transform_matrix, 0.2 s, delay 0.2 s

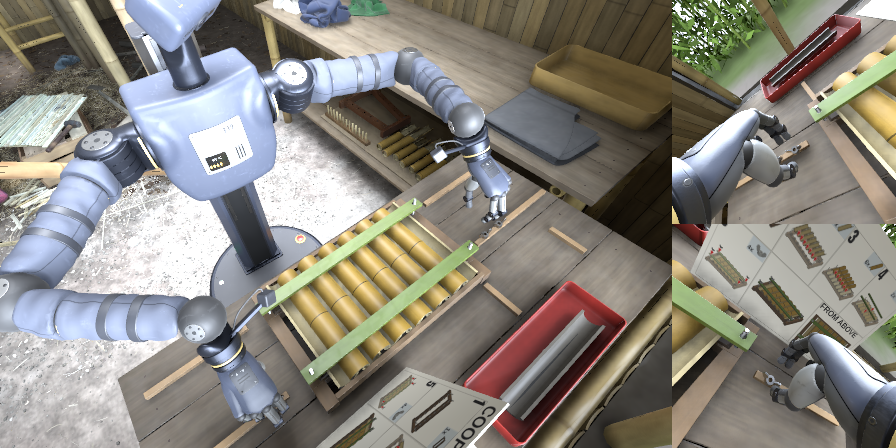R 620 -166 844, -1 0 -100, 100 8 -1, 36, tips 15 22 124, 23 73 125, 6 73 125, -10 40 66, -21 39 60. L 543 447 884, 0 0 -100, -100 -8 0, 36, tips 15 -21 124, 23 -73 125, 6 -73 126, -10 -40 67, -22 -39 60. Base. Camera 840 -104 1552, -55 29 -79, 54 84 -7
right matrix: -0.076 0.997 -0.006 0.620 0.997 0.076 0.001 -0.166 0.002 -0.006 -1.000 0.844; gripper: 0.036; thumb: 0.015 0.022 0.124; index: 0.023 0.073 0.125; middle: 0.006 0.073 0.125; ring: -0.010 0.040 0.066; little: -0.021 0.039 0.060
left matrix: 0.078 -0.997 -0.004 0.543 -0.997 -0.078 0.002 0.447 -0.002 0.004 -1.000 0.884; gripper: 0.036; thumb: 0.015 -0.021 0.124; index: 0.023 -0.073 0.125; middle: 0.006 -0.073 0.126; ring: -0.010 -0.040 0.067; little: -0.022 -0.039 0.060
base: 0.000 0.000 0.000

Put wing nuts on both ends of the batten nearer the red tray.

right matrix: -0.076 0.997 -0.005 0.621 0.997 0.076 0.001 -0.166 0.001 -0.005 -1.000 0.844; gripper: 0.037; thumb: 0.015 0.021 0.124
left matrix: 0.079 -0.997 0.000 0.568 -0.997 -0.079 0.005 0.521 -0.005 -0.001 -1.000 0.850; gripper: 0.037; middle: 0.006 -0.072 0.126; ring: -0.010 -0.041 0.066; little: -0.021 -0.039 0.060
